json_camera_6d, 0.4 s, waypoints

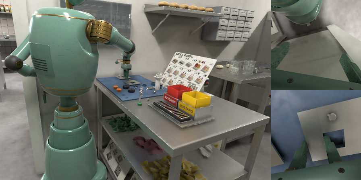R -84 -112 1608, -5 95 31, -48 -30 83, 35. L -629 91 1397, -6 94 33, -100 -5 -3, 110. Base. Camera 1271, 5 -95 -32
{"right": {"position": [-0.084, -0.112, 1.608], "rotation": [-0.877, 0.109, -0.468, -0.477, -0.300, 0.826], "gripper": 0.035}, "left": {"position": [-0.629, 0.091, 1.397], "rotation": [0.006, 0.333, -0.943, -0.998, -0.054, -0.025], "gripper": 0.110}, "base": [0.000, 0.000, 0.000]}

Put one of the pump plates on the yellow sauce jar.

{"right": {"position": [-0.083, -0.120, 1.606], "rotation": [-0.878, 0.110, -0.466, -0.476, -0.301, 0.826], "gripper": 0.025}, "left": {"position": [-0.629, 0.091, 1.397], "rotation": [0.008, 0.332, -0.943, -0.998, -0.049, -0.025], "gripper": 0.110}, "base": [0.000, 0.000, 0.000]}
